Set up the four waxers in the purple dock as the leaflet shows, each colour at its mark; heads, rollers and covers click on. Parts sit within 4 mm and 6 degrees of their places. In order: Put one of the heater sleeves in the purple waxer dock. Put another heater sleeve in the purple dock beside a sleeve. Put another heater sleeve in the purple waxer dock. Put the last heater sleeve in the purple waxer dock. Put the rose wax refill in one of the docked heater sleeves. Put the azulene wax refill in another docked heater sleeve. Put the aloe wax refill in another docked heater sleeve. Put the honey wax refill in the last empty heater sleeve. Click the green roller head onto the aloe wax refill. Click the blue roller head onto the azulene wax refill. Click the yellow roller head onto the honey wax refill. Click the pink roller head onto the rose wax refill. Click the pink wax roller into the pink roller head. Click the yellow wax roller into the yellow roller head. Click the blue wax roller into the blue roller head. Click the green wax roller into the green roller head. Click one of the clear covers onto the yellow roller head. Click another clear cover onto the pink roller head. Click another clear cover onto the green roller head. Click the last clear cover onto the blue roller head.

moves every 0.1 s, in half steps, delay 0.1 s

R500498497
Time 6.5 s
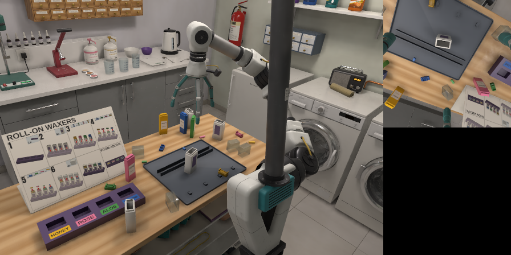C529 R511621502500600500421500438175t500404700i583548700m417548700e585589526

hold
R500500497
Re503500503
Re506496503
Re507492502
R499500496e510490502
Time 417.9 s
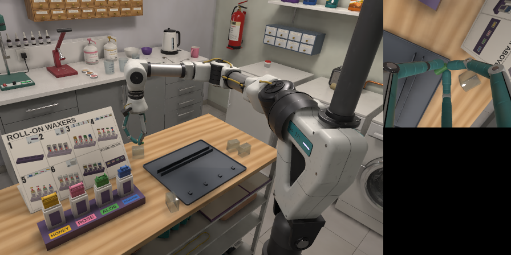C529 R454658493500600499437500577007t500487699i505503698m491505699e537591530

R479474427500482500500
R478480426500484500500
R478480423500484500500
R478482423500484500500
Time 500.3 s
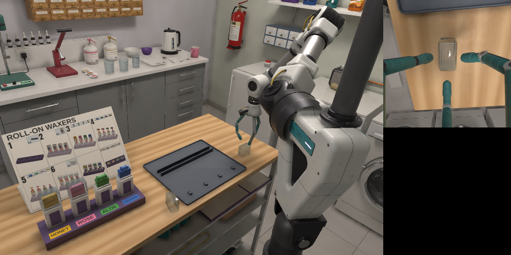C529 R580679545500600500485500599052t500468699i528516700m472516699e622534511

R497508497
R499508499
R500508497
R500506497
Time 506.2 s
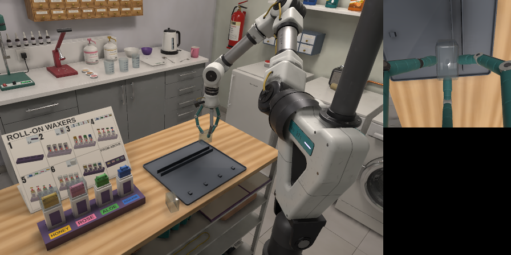C529 R526664530500600500485500599035t500476698i521512699m481512698e588526520

R417470433
R422470425
R425468422t500516496i476484490m520487492
R428468422
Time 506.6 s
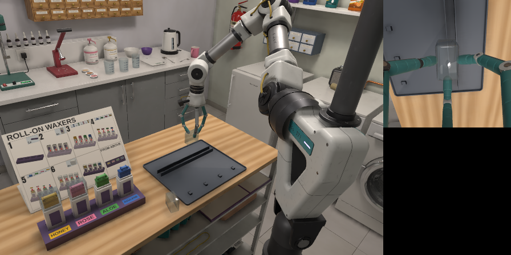C529 R510659519500600500485500599034t500476698i521512699m481512698e577525520

R428468422499498501500e440502497
R429468420e436502496
R428468422e433504494
R428468422
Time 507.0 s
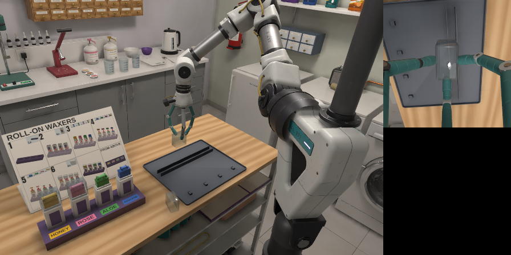C529 R497654505500600500484500599034t500475698i521512699m480511698e565524519

R428468422
R431468421
R431466421
R431466421e427492467
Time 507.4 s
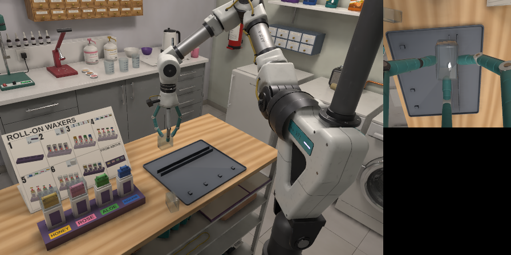C529 R483649491500600500484500599034t500475698i521512699m480511698e552524516

R431468421e427488458
R431472421499498501500
R429476420i477483491m521489493e430508467
R431484419500498503500e428524475
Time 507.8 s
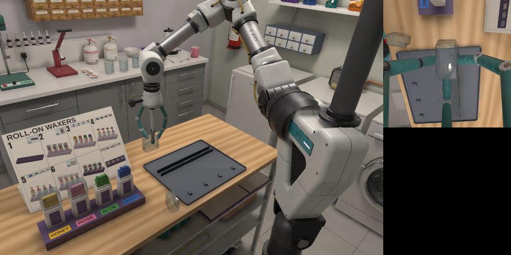C529 R470643478500600501484500599034t500475698i521512699m480511698e539521508

R431492419e427536483
R429498420500498503500e425542481
R429500420e425542476
R428502419499498504500e426544471
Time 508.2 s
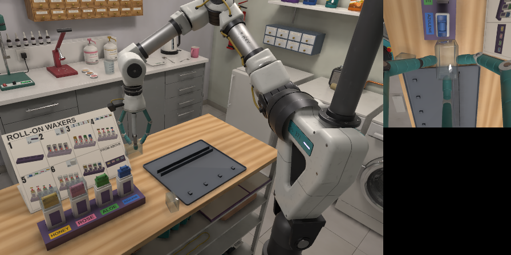C529 R457642463500600501483499598034t500475699i521511699m481511698e525525502

R428502419e427546467
R432506426e432546465
R440508435e440538462
R452510449
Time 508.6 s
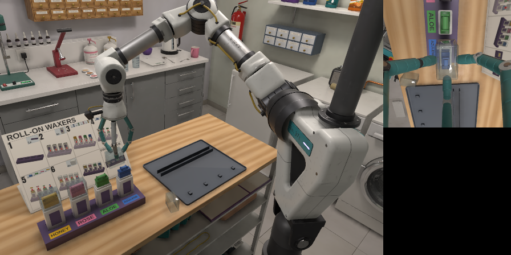C529 R443643449499600501482499598034t500475699i521511699m481511698e511532495

R463510461
R476508473
R485506484
R494504489
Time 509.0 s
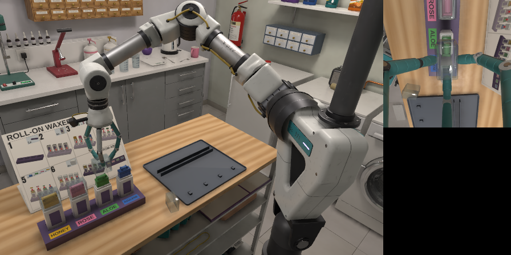C529 R435645442498600501482499598034t500475699i521511699m481511698e504535488

R497500494t501517495m519488493e493516505
Re496516507
hold
R503498497
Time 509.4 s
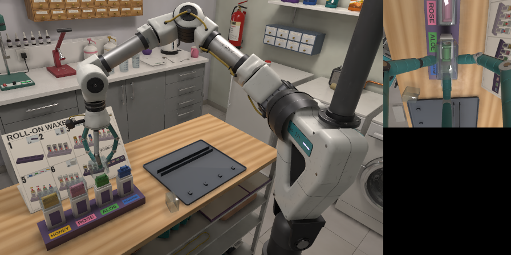C529 R433646440498600501482499598034t500475698i521511699m481510698e502536488

hold
hold
hold
hold
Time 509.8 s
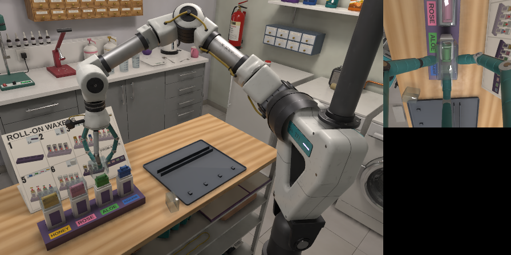C529 R433646440498600500482499598034t500475698i521511699m481510698e502537488

R506496500
R507496501
hold
hold
hold
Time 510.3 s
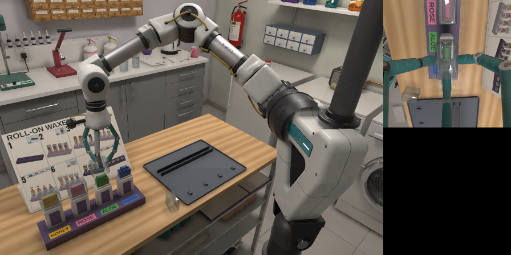C529 R434646441498600500482499598034t500475698i521511699m481510698e503537488

R503498497
R504500498
R503504500t501518495i476484490m518489493
R504506501
R504506501
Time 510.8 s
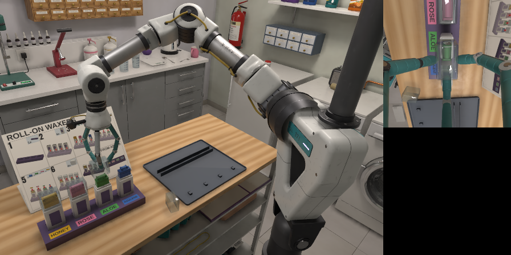C529 R434646441498600501482499598034t500475698i521511699m481510698e503537488

R504506501
R503506500500502500500
R503508500
R501508499
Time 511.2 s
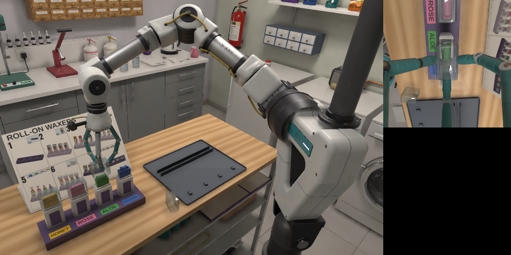C529 R434648441498600500483499598034t500475698i521511699m481510698e502537489

R503508497
R503510497
R504510498
R503510500
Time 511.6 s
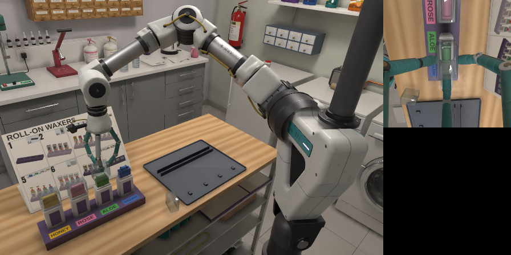C529 R434650441498600500483499599034t500475698i521511699m481510698e502538488

R503508500
R503510497
R503510497t501518495i475483489m518489494
R503510497
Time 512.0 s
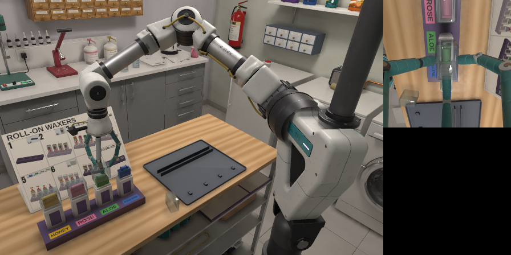C529 R434653441498600500483499599034t500475698i521511699m481510698e501539488

R504508498
R504508498
R504508498
R503510497
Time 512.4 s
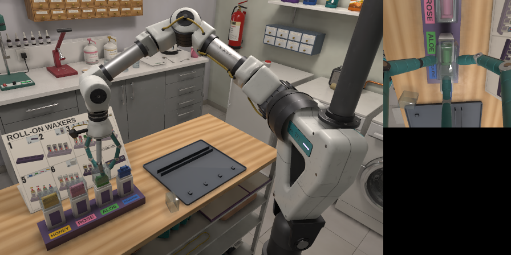C529 R434655441498600500483499598034t500475699i520511698m480510699e501540488

R501508499
R501506499
R501504499
R503504497
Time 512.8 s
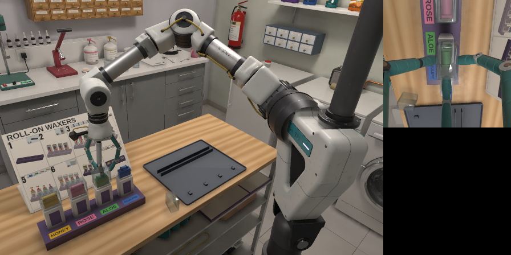C529 R434657441498600500483499598034t500475699i520511698m480510699e500541488

hold
Rt501518495i476482489m518490493
R504498498
hold
Rt501518495i477482490m518491494
hold
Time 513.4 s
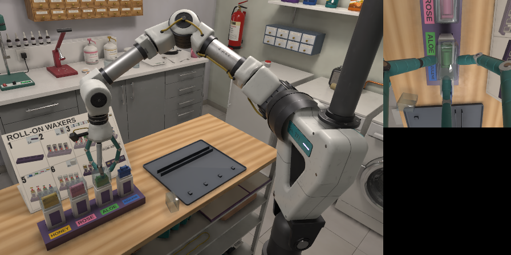C529 R434658441498600500483499598034t500475699i520511698m480510698e500541488

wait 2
R503498497
hold
R501498496
R501498496
hold
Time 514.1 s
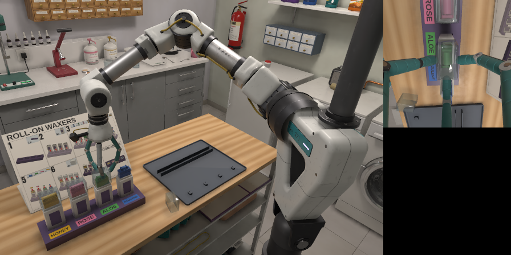C529 R434658441498600500483499599034t500475699i521511698m481511699e500541488

R503500497
R504502498
R504502498
R504504498t501518495i478482490m517491494
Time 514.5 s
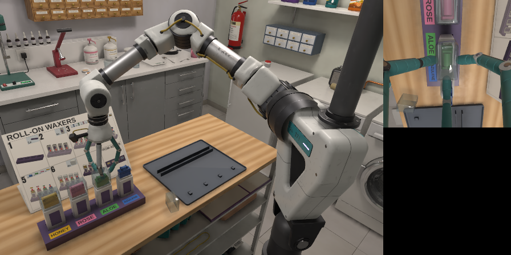C529 R434658441498600500483499598034t500475698i521511698m481511698e499542487

R501498499
R503496500
hold
hold
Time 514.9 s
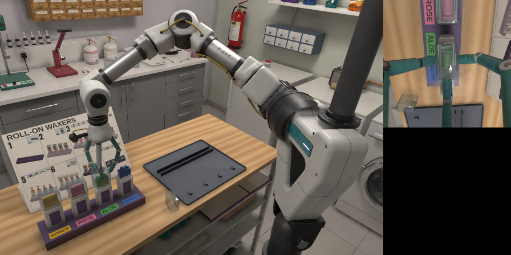C529 R434658441498600500483499598034t500475699i521511698m481511698e499542487

hold
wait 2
Rt501518495i477483490m516490494
R501496499500502500500
hold
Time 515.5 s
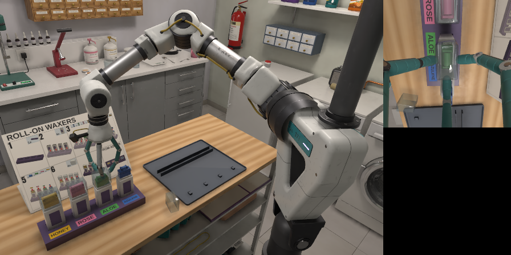C529 R434658441498600500483499599034t500475699i521511698m481511698e499542488

hold
R504498498
hold
R504500498
hold
R503500497
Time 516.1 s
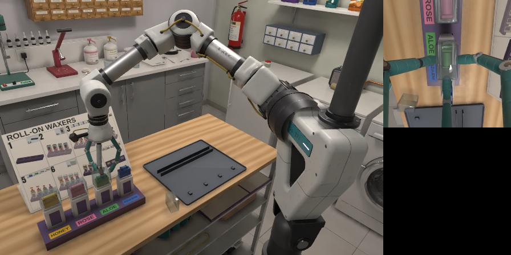C529 R434658441498600500484499599034t500475699i521511698m481510698e499542488

R503500497
hold
hold
hold
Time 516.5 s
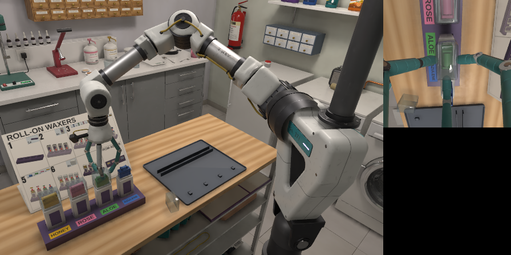C529 R434659441498600500484499599034t500475699i521511698m481510698e499542487

R503500500
hold
R501502499
hold
R503500497
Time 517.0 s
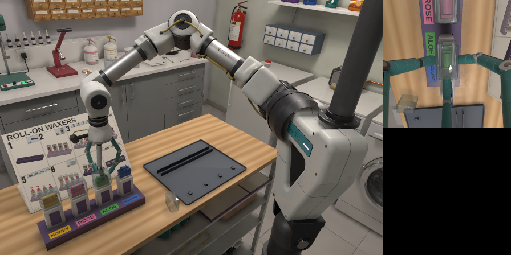C529 R434659441498600500484499599034t500475699i521511698m481510698e499542487

R503500497
R504502498t501518495i476482490m515490495
hold
R501502499
R501504499t501517495i477483490
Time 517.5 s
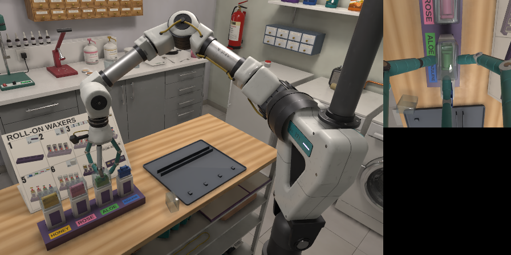C529 R434660441498600500484499599034t500475699i521511698m481510698e499542487

hold
R503506497
Rt501518495i476482490
R501508499t501517496i477482490
hold
R503510497
R503512497
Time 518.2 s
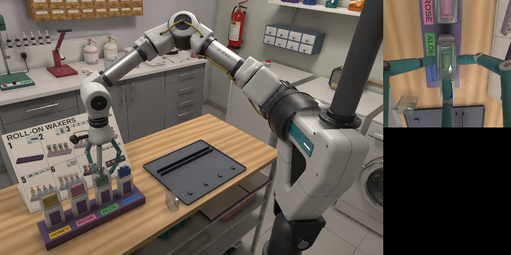C529 R434660441498600500484500599034t500475698i521511698m481511698e499543487

hold
R503514500
hold
R503516500
hold
R503518500
Rt500518495i477488492m521488492
R501498499500500500500
hold
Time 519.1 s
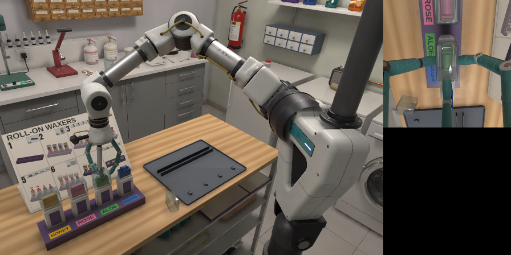C529 R434660441498600500484500599034t500476698i520512698m481511698e498543487

R501500499
hold
hold
hold
R504500498
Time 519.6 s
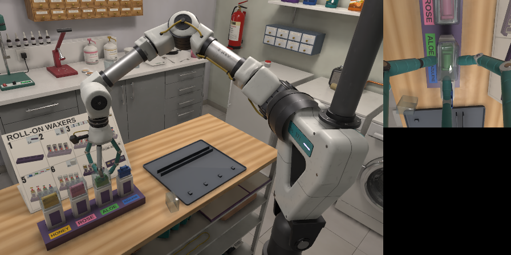C529 R434660441498600500483500599034t500476698i520512698m481511698e499543487

R504498498
R503496500i478485492m522489492
R503494500
hold
hold
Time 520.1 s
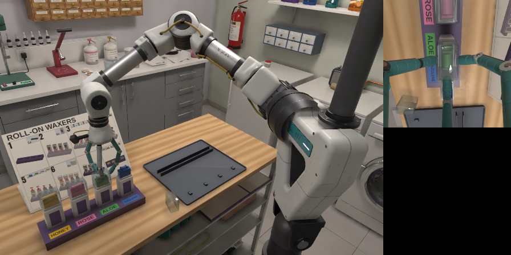C529 R434660441498600500484500599034t500476698i521512699m481511698e499542488

R503494497
R503492497
hold
R503492497
Ri476486491m520488492
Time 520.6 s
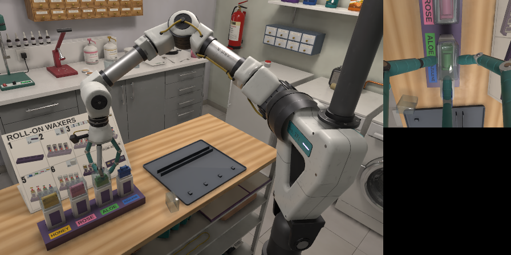C529 R434659441498600500484500599034t500476698i521512699m481511698e499542488

hold
hold
hold
hold
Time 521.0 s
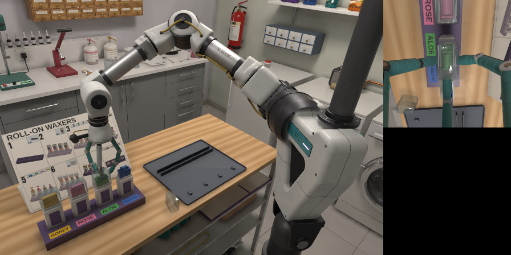C529 R434659441498600500484500599034t500476698i521512699m481511698e499542488

hold
R504498498t500513497i482489494m516491495
Rt500504499i494496498m505497498
Rt500499500i501500500m499500500
Rt500499500i501501500m499501500
Rt500499500i501501500m499501500
Rt500498500i501501500m499501500
